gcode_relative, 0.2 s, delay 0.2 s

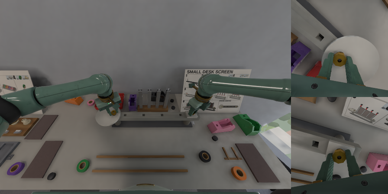R 458 -269 130, -1 -1 -100, 50 -87 0, 27. L 459 183 132, 0 0 -100, -50 86 0, 27. Base. Head 0 47. Camera 145 0 594, 68 0 -73, 0 -100 0

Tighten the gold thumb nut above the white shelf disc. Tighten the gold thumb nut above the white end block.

T1 G91 G1 X-0.6 Y0.0 Z-0.1 A-0.1 B-0.5 C-23.8 S0.1
T2 G91 G1 X0.3 Y-0.4 Z-0.1 A-0.1 B0.5 C-23.9 S0.1
